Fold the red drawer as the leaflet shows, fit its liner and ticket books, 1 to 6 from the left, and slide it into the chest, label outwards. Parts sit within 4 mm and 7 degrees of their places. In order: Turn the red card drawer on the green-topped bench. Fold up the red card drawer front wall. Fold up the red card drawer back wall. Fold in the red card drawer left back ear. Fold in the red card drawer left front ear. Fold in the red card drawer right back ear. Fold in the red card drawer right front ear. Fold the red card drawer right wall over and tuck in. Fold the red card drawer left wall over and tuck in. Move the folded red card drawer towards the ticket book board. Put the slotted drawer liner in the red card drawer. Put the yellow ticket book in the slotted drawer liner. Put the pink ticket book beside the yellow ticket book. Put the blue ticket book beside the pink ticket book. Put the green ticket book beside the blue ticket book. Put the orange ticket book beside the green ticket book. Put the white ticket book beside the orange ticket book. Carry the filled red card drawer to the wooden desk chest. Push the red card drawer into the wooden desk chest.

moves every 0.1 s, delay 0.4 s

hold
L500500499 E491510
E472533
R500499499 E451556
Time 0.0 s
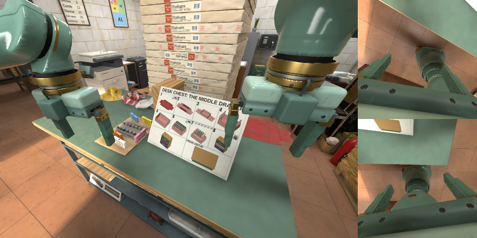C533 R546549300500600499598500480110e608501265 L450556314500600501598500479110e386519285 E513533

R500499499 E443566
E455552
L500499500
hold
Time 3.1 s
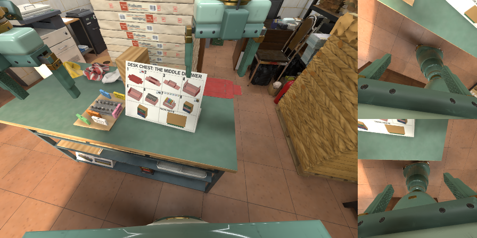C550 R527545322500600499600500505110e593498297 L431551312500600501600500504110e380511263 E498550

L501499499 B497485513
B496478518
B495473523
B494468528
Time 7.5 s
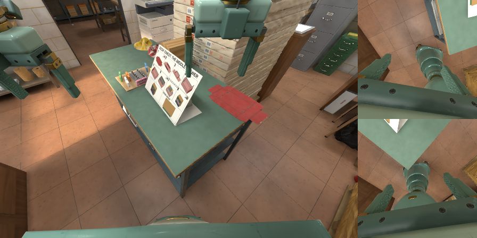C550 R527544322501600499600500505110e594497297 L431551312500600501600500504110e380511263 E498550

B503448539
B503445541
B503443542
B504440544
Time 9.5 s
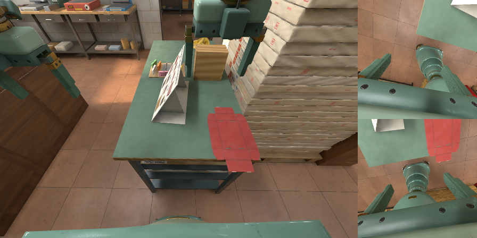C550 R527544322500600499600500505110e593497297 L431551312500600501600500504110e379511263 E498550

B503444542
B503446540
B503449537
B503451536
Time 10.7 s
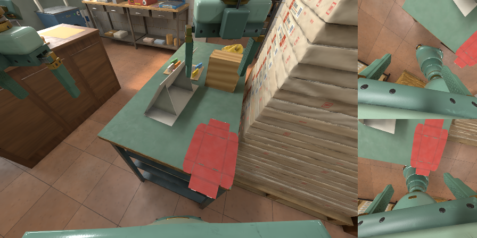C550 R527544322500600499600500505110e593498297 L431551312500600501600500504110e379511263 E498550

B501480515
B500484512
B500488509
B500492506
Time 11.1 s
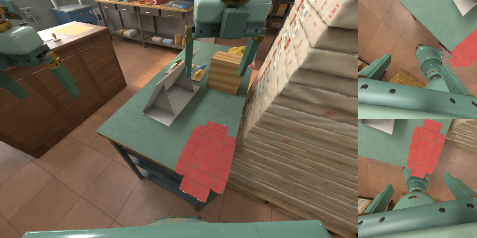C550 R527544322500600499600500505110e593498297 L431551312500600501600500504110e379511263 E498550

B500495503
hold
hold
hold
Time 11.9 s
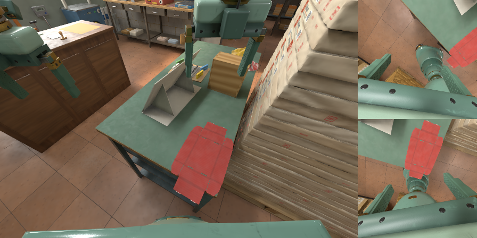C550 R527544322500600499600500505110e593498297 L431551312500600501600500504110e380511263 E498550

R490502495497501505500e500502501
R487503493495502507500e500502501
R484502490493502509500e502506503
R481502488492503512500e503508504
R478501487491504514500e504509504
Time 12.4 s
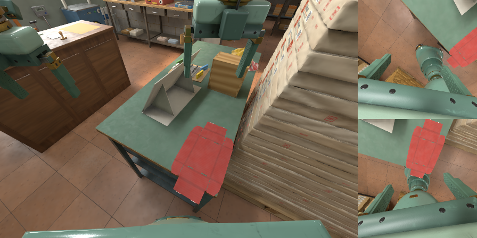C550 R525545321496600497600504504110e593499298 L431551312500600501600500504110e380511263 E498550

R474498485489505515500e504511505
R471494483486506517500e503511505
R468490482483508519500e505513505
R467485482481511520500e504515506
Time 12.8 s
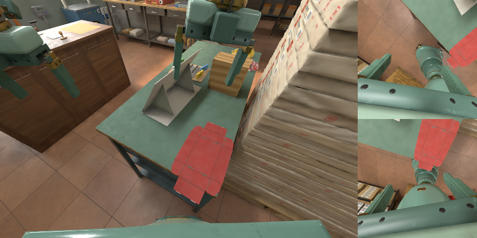C550 R517546317481597487598519499110e594501299 L431551312500600501600500504110e380511263 E498550

R466479483478513521500e505517506
R467473486475515521500e506519506
R468466491471517521500e506518505
R471461498467518521500e505518505
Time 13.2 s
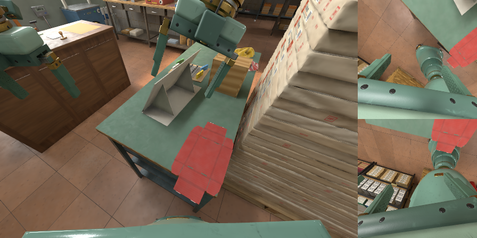C550 R504543309455584470589541481110e596507301 L431551312500600501600500504110e380511263 E498550

R475457507464520521500e506521505
R480455516460522520500e507522504
R486457526457522518500e508523503
R492461538453522516500e508524503
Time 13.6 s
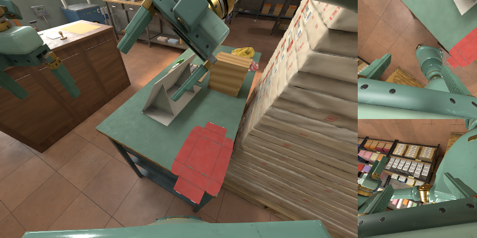C550 R489530304425551457566549443110e597514304 L431551312500600501600500504110e380511263 E498550

R499469548450522514500e506526503
R505481557447523513500e508525501
R510494562445523512500
R513509563445522509500
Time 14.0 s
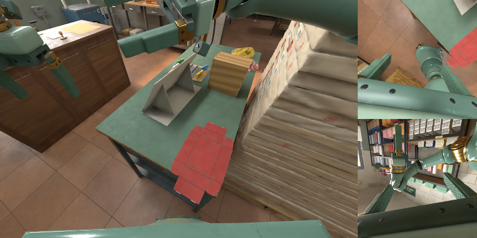C550 R481512313405504469531514406110e600522305 L431551312500600501600500504110e380511263 E498550

R515524561445521507500
R516537553446521504500e503518500
R516546542450520500500e500515501
R516552529454519497500e499512501
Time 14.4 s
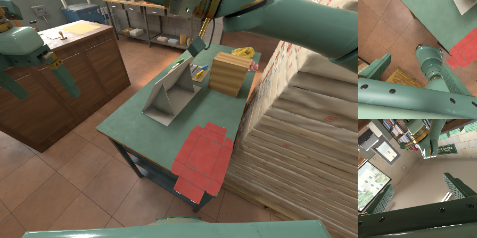C550 R483506338403479512503441419110e602532306 L431551313500600501600500504110e380511263 E498550

R516555517457517494500e496508502
R516555505460515491500e496505502
R515553495464513488500e494503503
R517550486467512486500e494501503
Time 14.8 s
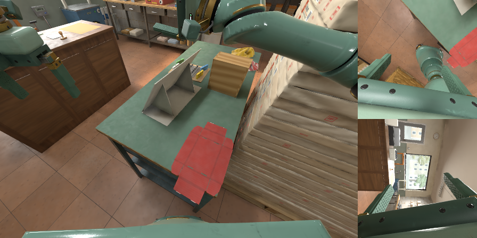C550 R490523359413501550490402485110e603538306 L431551312500600501600500504110e380511263 E498550

R519547479470510485500e496501502
R520542474472508484500e494501503
R521535471475506483500e494501503
R523530469477505483500e496501502
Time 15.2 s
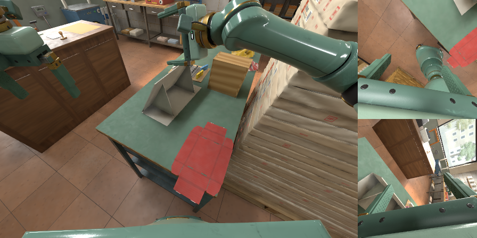C550 R497547360429545555479413545110e601540307 L431551312500600501600500504110e380511263 E498550

R523525469480503483500e496500502
R523519470483501483500e493500503
R522514473486500484500e493501503
R522511475488499485500e495501502
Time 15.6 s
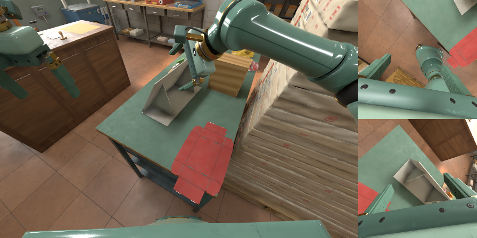C550 R507564349450578537469444577110e600541307 L431551312500600501600500504110e380511263 E498550

R521507478490498486500e496500502
R519504482492497487500e496500502
R517503485493496489500e495500502
R515502488494496490500e497500501
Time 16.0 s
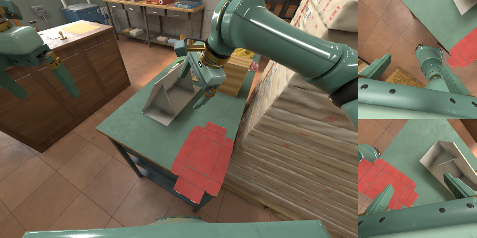C550 R517572337471594517461472588110e598542308 L431551312500600501600500504110e380511263 E498550

R512501491496497491500e495500502
R510500493497497493500e498500501
R509499494498497495500e500500500
R507499496499497496500e500500500
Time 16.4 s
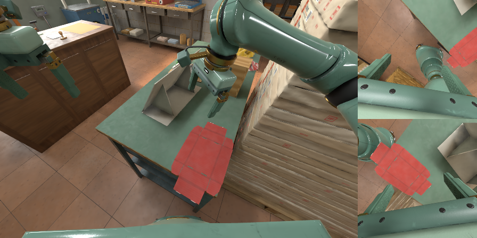C550 R525574329488599505453490588110e597543309 L431551312500600501600500504110e380511263 E498550

R505499497499498497500e498500501
R503499498499499498500e498500501
hold
hold
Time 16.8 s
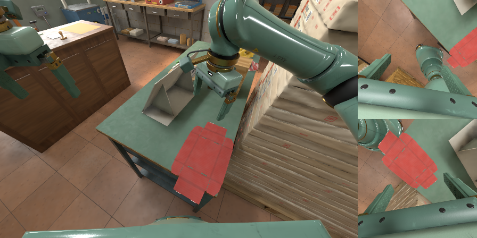C550 R529574326497600501449498586110e596543309 L431551312500600501600500504110e380511263 E498550

R510520510499500502470e508515495 L523516500503507498487
R519541521498500504460 L546532500507515497474
R524550525497500506463 L556537501508518496500
R523551524497500506460 L557537500508518495487
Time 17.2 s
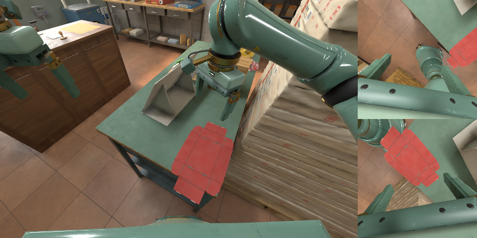C550 R530574326500600500447500585110e596543309 L431551312500600501600500504110e380511263 E498550

R520552522498500505476 L556537499508518495500
R518552520498500504479e498545481 L554537498508517495487
R518553518499500503500e493543481 L555537499508517495500
R516554516499500503492e490539482 L556537499507517494487
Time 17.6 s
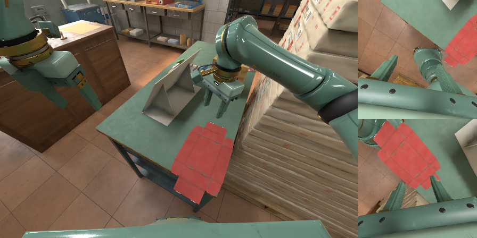C550 R538591334493600495447500585037e601562303 L449564313505599509598497483071e384516275 E498550

R512550512e489532484 L556536499507517494500
R507546507500501501500e488527486 L555536498508516495488
R504542503 L555537498507515495500
R502538501 L556537498507515495487
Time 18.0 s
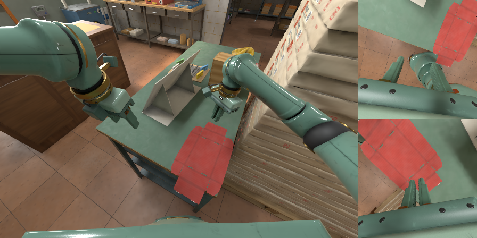C550 R546614343487599491447500585000e599580295 L474581313514598517590495458045e397524291 E498550

R500523500 L556537498507515496500
L555537498507515496488
L555537498507515495500
L554538497507514495494
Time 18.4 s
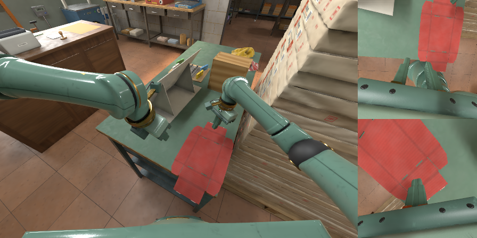C550 R549633346485598490447501585000e594589290 L498597313524594522578495437020e415538304 E498550

R500500500 L544540498506511496500
L531541498504508497500
L516543498502505498500
L505540499
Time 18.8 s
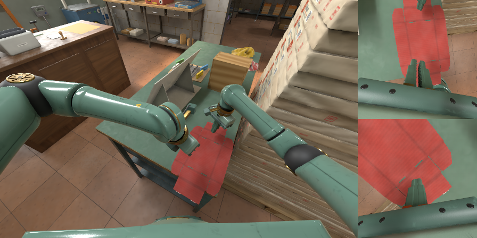C550 R549637346486599491447500585000e594590290 L522614313535591524561498421000e434555308 E498550

L500525499
hold
hold
hold
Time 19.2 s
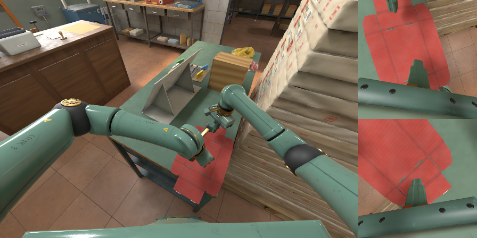C550 R549637346486599491447500585000e593590290 L533632312540589524553499415000e441569304 E498550

R499517499500499500500 L498515501
R499533498 L497529501
R500531498500499500500 L498528500
R501519499 L499518500
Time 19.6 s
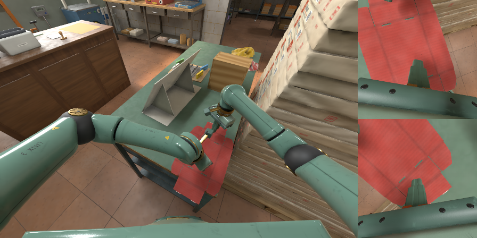C550 R549637346486599491447500585000e593590290 L533636312540588524553499415000e441570304 E498550

R500509499 L499509500501500500500
R500506499
hold
hold
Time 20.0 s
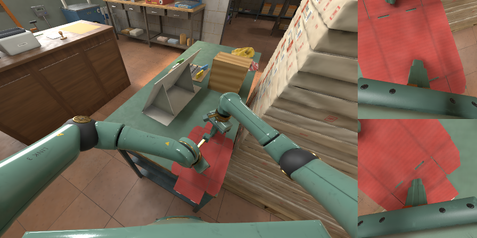C550 R548648345485598490446500584000e590594287 L532646313540588524553499415000e441576301 E498550

R501505498500502500500 L497504500499501501500
R501505498500503500500 L494504502499503501500
R502505496499505500500 L488504504499505501500
R503505495499507500500 L483504507500506501500
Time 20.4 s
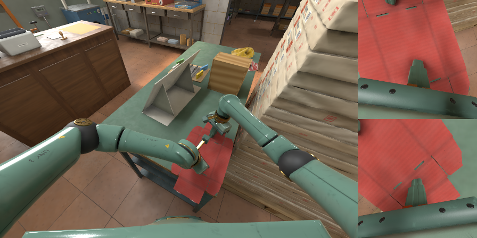C550 R548648346486599491446500584000e590594288 L532647313541588526553500415000e441577301 E498550

R503505494499508499500 L482504509500507501500
R503505493499508499500 L482504510500508502500
R503505491499509500500 L481504511500508501500
R502505490499509500500 L482504512501508501500e489487504
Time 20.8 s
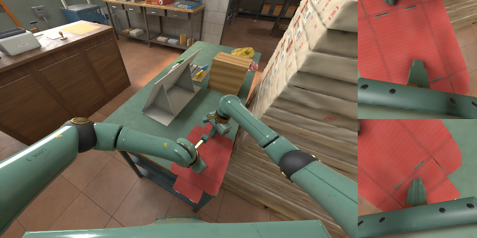C550 R548648345485599492451499587000e592595286 L530647314542588522548499412000e437575302 E498550

R500506490498509500500 L482504512501509501500e491486504
R499505489498509500500 L482504513500509501500e491488503
R498505488498508500500 L483504512500508502500
R497505487499508500500e502508489 L483505513500508501500
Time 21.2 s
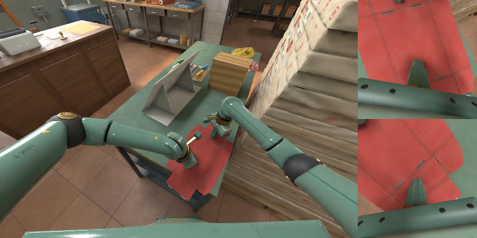C550 R549648343484599495462498593000e595596283 L523647317545588517537499407000e431570303 E498550

R495506486499509500500 L483504513501509501500
R494505486498509500500 L484505513501508501500
R493506487498509500500 L484505513500508502500
R492506487498509500500 L485505512500508502500
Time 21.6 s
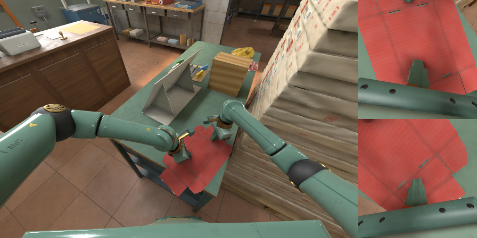C550 R549648339483599497475499597000e596598280 L517646321547588511524499403000e427564304 E498550

R491505486498508500500 L486505512501508502500
R491506487498507500500 L487505512501507501500
R492506490498505501500 L490505509501505501500
R493506491498504501500 L492505507500504501500
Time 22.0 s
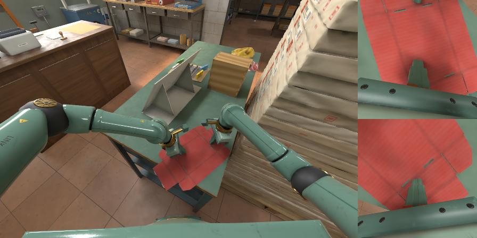C550 R546648335483599500488498599000e597599277 L511646326548588505511499401000e424562304 E498550

hold
hold
hold
R499498502499500500500 L499498500
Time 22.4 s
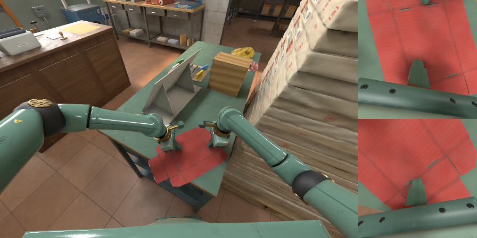C550 R544648331483599501497499600000e597601275 L506646329548588500501500400000e423562303 E498550

R501491509500500500500 L501493497
R506491524502499499500 L506493489501499501500
R510496535503499498500 L510496482501498500500
R511499540504500498500 L512499479500498500500e506495503
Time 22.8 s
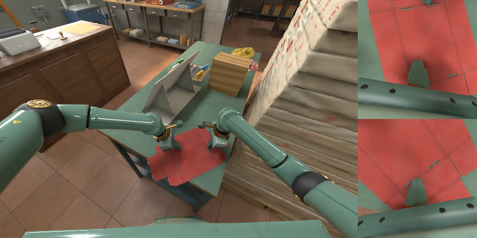C550 R543648330484599501499499600000e597600275 L506646330548588500500499400000e422562303 E498550

R511499541505500498500 L511502481e508497503
R511500542505499497500 L507506487500499500500
R510501539504499497500 L502509494
R507505526503500498500 L500506498
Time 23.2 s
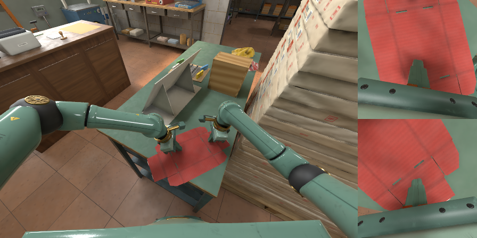C550 R546646342486599503498496600000e594597282 L509644324547588501502500400000e424559304 E498550

R504510511503500499500
R502508503
hold
hold
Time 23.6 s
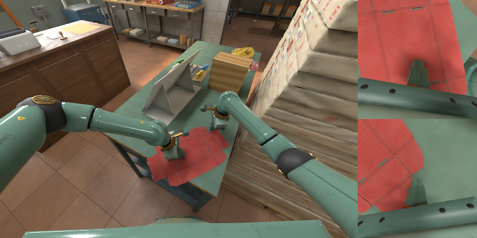C550 R550646359489599508496491600000e587592290 L511647320547588502504500400000e425561304 E498550

R504502494 L498504503
R509502487 L496504506
R511502485 L493504511
R510502486 L492505513
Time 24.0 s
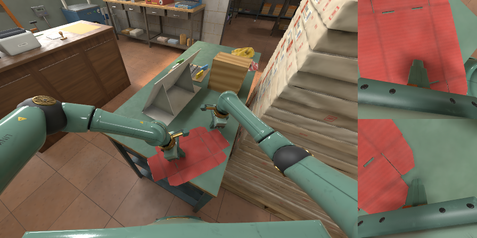C550 R551649361489599510496489599000e587593290 L511647320547588502504500400000e425561305 E498550

R508502486 L492505514
R508503485 L492505514
R507503485 L491505515
R506503484 L492505515
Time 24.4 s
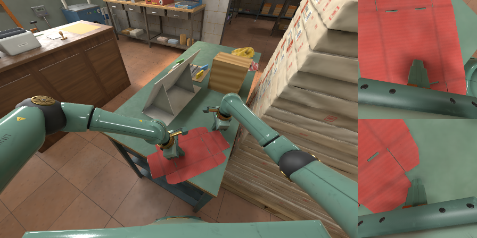C550 R554649356489599511496488599000e593595286 L510646323548588501503500400000e424561304 E498550

R504503486 L494505512
R502503489e502504493 L496505509
hold
hold
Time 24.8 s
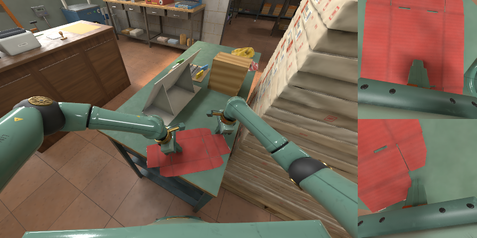C550 R557649350489599512496488599000e598596281 L507646328548588501503500400000e423561304 E498550

hold
R499498502 L499507502
R497493507 L499509501
R486486512499500502500
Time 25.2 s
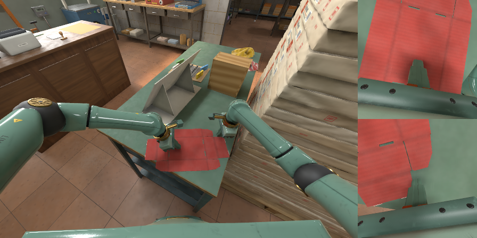C550 R558649348490599511496488599000e599597279 L506647330548588501503500400000e423562304 E498550

R473482513499500503500
R460484513499499504500
R452488512500499505500
R448490512500499506500
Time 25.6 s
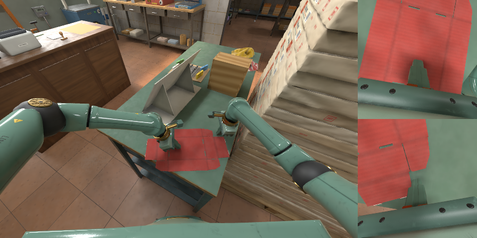C550 R556646350488599510496489599000e597596282 L506647331548588502503500400000e423562304 E498550

R448490512500499506500
R448490513500499506500
R452490512500499505500
R471494507500499503500
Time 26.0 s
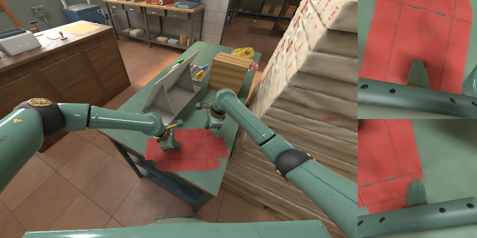C550 R536640355481598509496490599000e585594290 L506647331548588502503500400000e423562304 E498550

hold
R500500501
hold
R500501501
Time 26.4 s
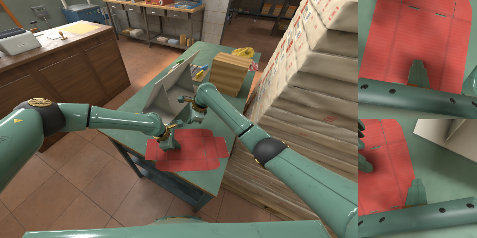C550 R517636359475596509495490599000e572590296 L506647331548588502503500400000e423562304 E498550

hold
hold
R501502502
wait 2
R500500501
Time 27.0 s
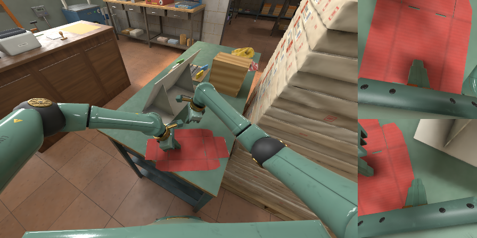C550 R517636360474596509495490599000e571591296 L506647331548588502503500400000e423562304 E498550

hold
R500511503
R500529508
R501535508
R501526504
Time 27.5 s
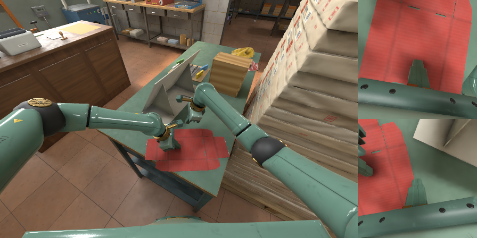C550 R517636360474596509495489599000e571590296 L506647331548588502503500400000e423562304 E498550

R500515501
R501507500
hold
hold
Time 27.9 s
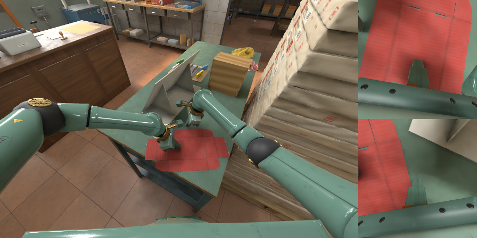C550 R517648362474596508495490599000e568591296 L506647331548588502503500400000e423562304 E498550

R502504497
R503504494
R503504494
hold
hold
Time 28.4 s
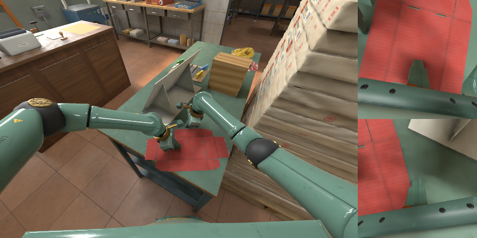C550 R517649362474596509495489599000e568592295 L506647331548588502503500400000e423562304 E498550

hold
R501500498
R501495497
R500490497
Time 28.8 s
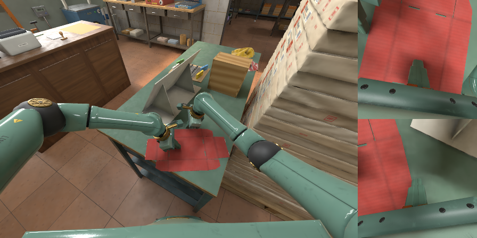C550 R518649361474596510495489599000e569593294 L506647331548588502503500400000e423562304 E498550

R501488496
R501487494498500500500
R500487493497500500500
R500488491496500500500
R500490490495500500500
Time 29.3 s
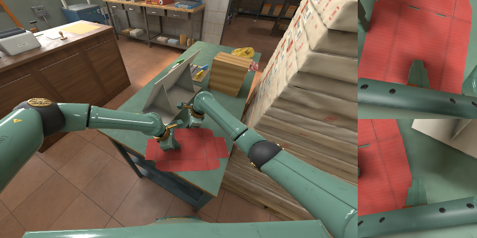C550 R518646360474596509495489599000e571593294 L506647330548588501503500400000e423562304 E498550

R501492488494500500500
R501495486493499500500e500502498
R501500482495500500500
R501505479497500500500
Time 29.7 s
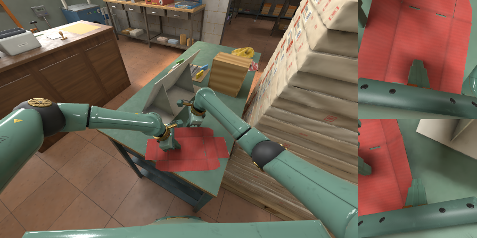C550 R518640357474596506495492600000e572592294 L506647331548588502503500400000e423562304 E498550

R501507477
R501507477
R501509479
R501511483
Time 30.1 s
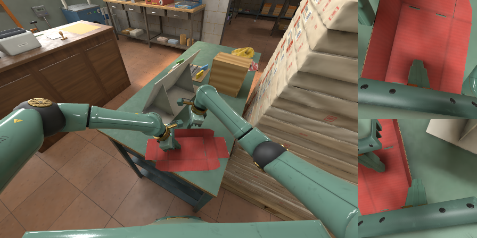C550 R518638350475597500495499600000e574595292 L506647331548588502503500400000e423562304 E498550

R501507490
hold
hold
hold
